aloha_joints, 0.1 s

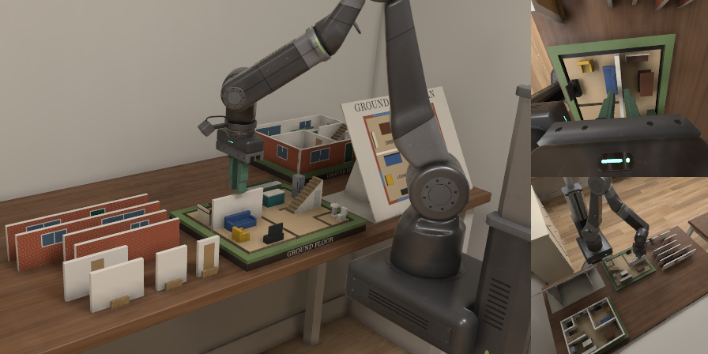R joints -42 28 98 0 54 -47, 417 230 917, 0 0 -100, 100 -1 0, 16. Torso joints 410. Base. Camera -667 1121 1460, 70 -63 -35, -65 -76 6
[-0.729, 0.487, 1.715, -0.006, 0.938, -0.827, 0.15, 0.410, 0.000, 0.000, 0.000]

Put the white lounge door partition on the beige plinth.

[-0.772, 0.463, 1.664, -0.006, 1.015, -0.785, 0.15, 0.410, 0.000, 0.000, 0.000]
